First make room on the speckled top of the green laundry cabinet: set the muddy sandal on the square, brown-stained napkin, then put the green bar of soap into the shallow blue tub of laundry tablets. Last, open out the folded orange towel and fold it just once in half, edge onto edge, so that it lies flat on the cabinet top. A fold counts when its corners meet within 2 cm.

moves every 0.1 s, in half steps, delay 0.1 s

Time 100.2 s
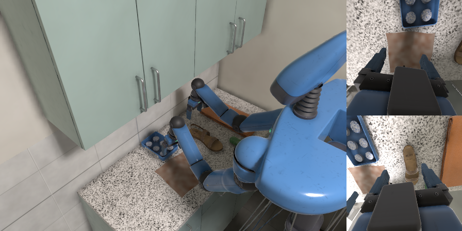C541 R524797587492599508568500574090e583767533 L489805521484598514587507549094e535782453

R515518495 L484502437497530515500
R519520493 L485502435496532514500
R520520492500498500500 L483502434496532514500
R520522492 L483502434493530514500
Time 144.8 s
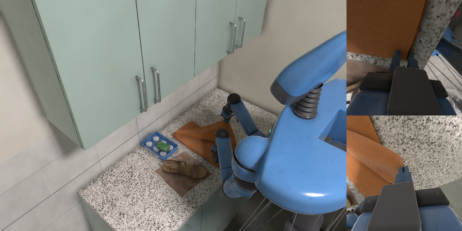C541 R576815590494596527579488560003e617794513 L559841528500600500574500433023e561790448

L500504500500500500490
hold
L500502500498500499493
L500502500498500499493
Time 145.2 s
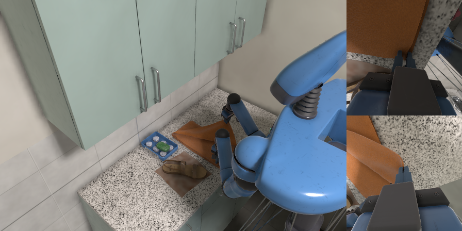C541 R576815590494596527579488560003e617794514 L559841528500600500574500433006e561790448

L501504498
L501504498500500500495
hold
hold
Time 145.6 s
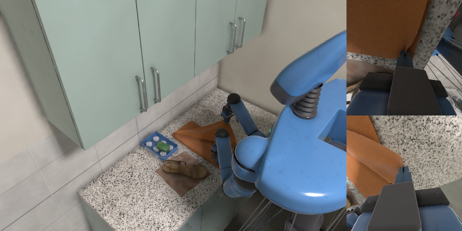C541 R576815590494596527579488560003e617794514 L559841528500600500574500433003e561790448

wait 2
R505494503499508504500 L496488502506502502500
R511484509500518507500 L492472504512502503500
R515476514501524510500 L489460509517502504500
R516472515501528513500 L485450512521502504500
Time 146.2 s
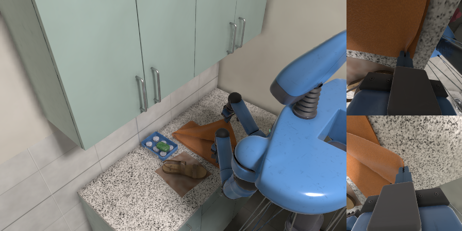C541 R577813591493596527583490555003e617794514 L558838528499600504573504432003e561791447

R518472517500530514500 L485446512521502504500
R518470519500528514500 L485446512520502506500
R518470519500528514500 L484446513522502507500
R517472518500528512500 L485448512522502507500
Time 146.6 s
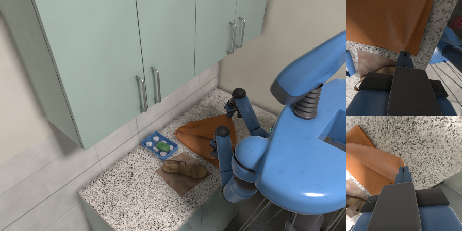C541 R581806595489595529593499536003e618793517 L555826531496598520572517432003e560793443

R515478514501524510500 L489458509517502504500
R511484509502518508500 L491470506512502503500
R504492505 L495486504
hold
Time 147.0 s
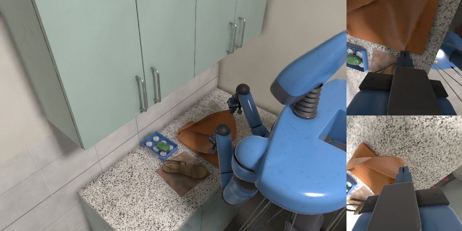C541 R584801598487594532598507519003e619792520 L552816533493594532570528434003e560793441

hold
hold
hold
hold
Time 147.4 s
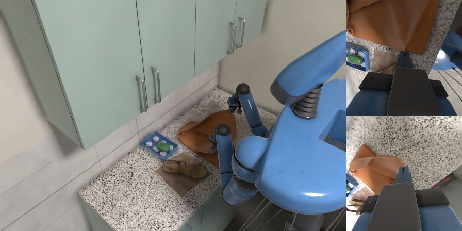C541 R584801599487594532598507519003e619792520 L552816533493594533570528434003e560793441

L501502498
hold
L501502498
hold
hold
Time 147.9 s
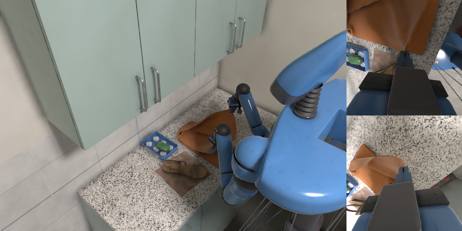C541 R584801599487594532598507519003e619792520 L552816533493594533570528434003e560794441

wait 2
R505486503502506508500 L495482504508502503500
R509470508503512517500 L490460508514504507500
R512454510505516525500 L488442511518504509500
R516446513505518529500 L487432513521504512500
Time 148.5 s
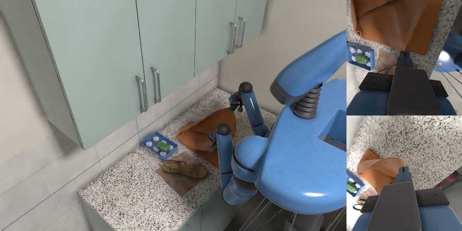C541 R585796600481592535598515513003e620792521 L550810534491591539568535435003e560794441

R517442514504518531500 L484426513522506514500
R517440514504520531500 L486424515522506514500
R517440514502520533500 L485424516523506513500
R517440514501520532500 L483422515524508514500
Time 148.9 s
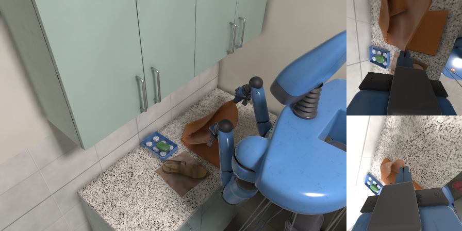C541 R589783603466584541593538500003e623791524 L547793538484582554561552440003e560793442

R517438511501520532500 L484420513524506514500
R517436511501518532500 L487420513524506514500
R518434509498518532500 L489418509524506514500
R516434508496520531500 L490414508524508514500
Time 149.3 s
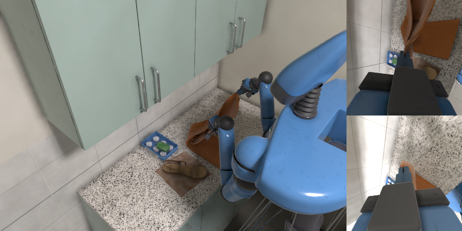C541 R593768606453574548580559487003e627789529 L544775541480569569552568448003e559792444

R519428508499518531500 L490410508526510512500
R520418506501514532500 L494406506526510512500
R519406503502510530500 L498398503523514513500
R521398502505506529500 L500392500521518512500
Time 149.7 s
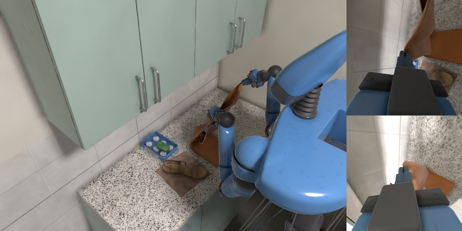C541 R597751607443562553561576477003e632785536 L542754542480553582541581458003e558790448

R522396500506504528500 L504390498522520510500
R519396496504502527500 L509390494522520510500
R517396492502502526500 L508390491522518510500
R519396489502502523500 L510390488521518512500
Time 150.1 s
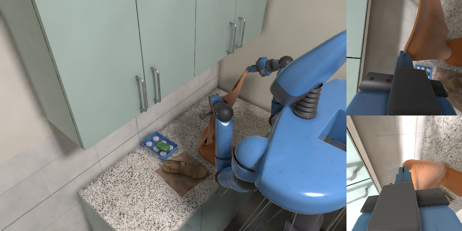C541 R601727607433548557544587478003e638776547 L543728541489537592529590467003e554783459

R520396487500502522500 L513390487521520512500
R522398485498504521500 L517392485522520510500
R523398484501504517500 L518392483521518509500
R524398482503504514500 L519394482518518509500
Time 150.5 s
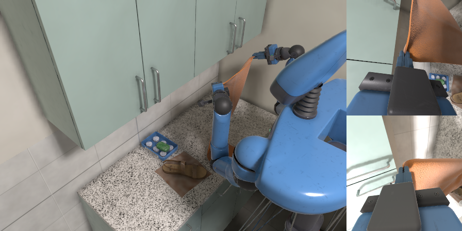C541 R606704604428538558530593477003e646763558 L546704538501522598517596479003e549772470

R525398480504504512500 L523396479516518508500
R526398479506502509500 L524398478516516505500
R528398475507502507500 L525400476513516506500
R529400474507504504500 L528400473513516506500
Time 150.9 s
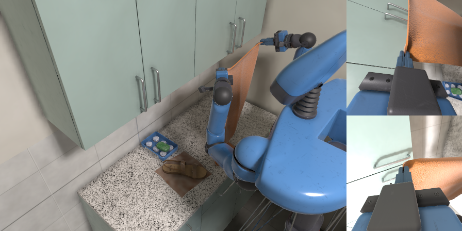C541 R612680599427530561522595479003e655745567 L551680534513510599510599488003e543756482

R530400472507504504500 L529400471513516506500
R530400472507504507500 L530400469513516506500
R533402469507504507500 L534402467516516505500
R539410463507504504500 L539408463516518505500
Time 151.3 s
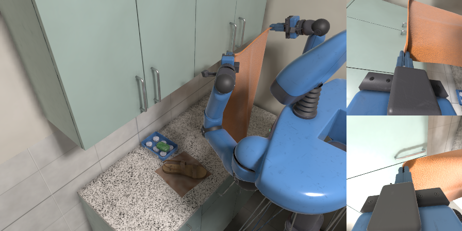C541 R618658593428525564518597483003e665724570 L558658528524502597504600497003e539736490

R552428453505502503500 L551428452512524503500
R565450442 L564450439509530501500
R572480435500502500500 L570478434507532500500
R573508436498502499500 L570508434506534499500
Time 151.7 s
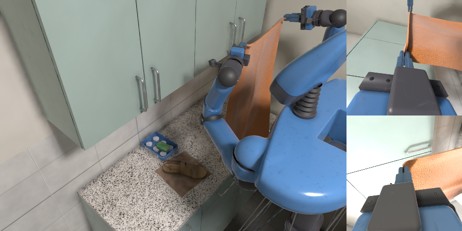C541 R630644582428523566517597485003e682708563 L570643517542495591502600504003e537721493

R556542451498500499500 L556544448502532501500
R535572473 L535572465496528502500
R512592493 L510590488493522503500
R498598506 L494596501495518504500
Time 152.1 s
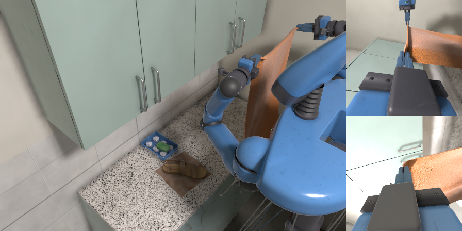C541 R641654572428524566517597484003e698714550 L581654506560496580502600503003e536727492

R495582508 L491582503496514502500
R497558505 L493560500496510502500
R502532501 L499532494
hold
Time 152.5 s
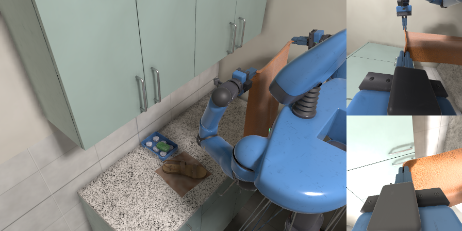C541 R640669573428524565518597484003e697732548 L580669508567500574500600500003e534745485

L502504494
L498504496500502500500
R499504504
hold
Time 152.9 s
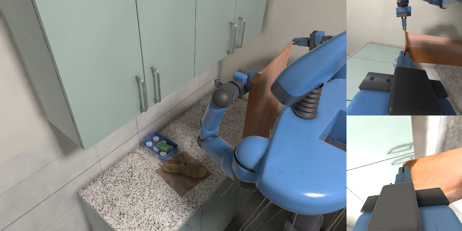C541 R641669572428524565518597484003e696733548 L581669507567500574500600500003e533747484

hold
hold
hold
hold
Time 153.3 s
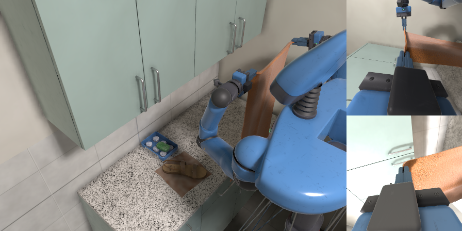C541 R640669573428524565518597483003e696733548 L580669508568500574500600500003e533747484

hold
hold
hold
hold
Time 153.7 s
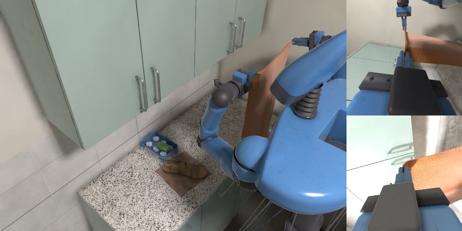C541 R640669572428524565518597483003e696733548 L580669507568500574500600500003e533747484

hold
hold
hold
hold
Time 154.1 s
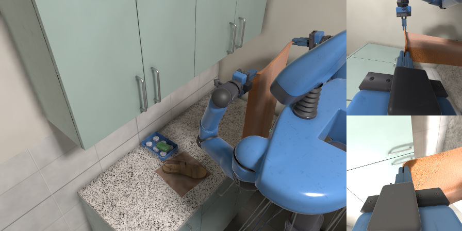C541 R640669572428524565518597483003e696733548 L580669507568500574500600500003e533747484

hold
hold
hold
hold
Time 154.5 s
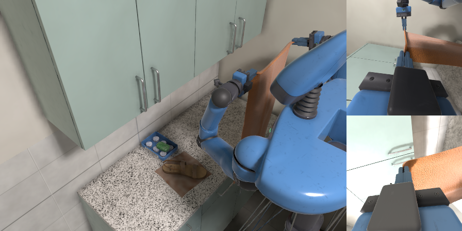C541 R640669572428524565518597483003e696733548 L580669508568500574500600500003e533747484

hold
hold
hold
hold
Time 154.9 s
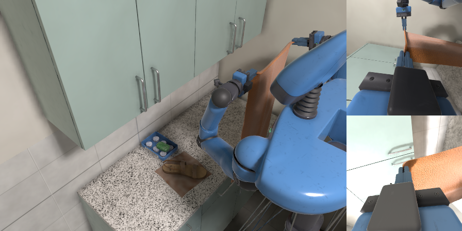C541 R640669572428524565518597483003e696733548 L580669507568500574500600500003e533747484

hold
hold
hold
hold
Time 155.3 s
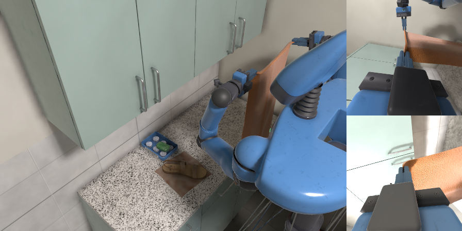C541 R640669572428524565518597483003e696733548 L580669508568500574500600500003e533747484

hold
hold
hold
hold
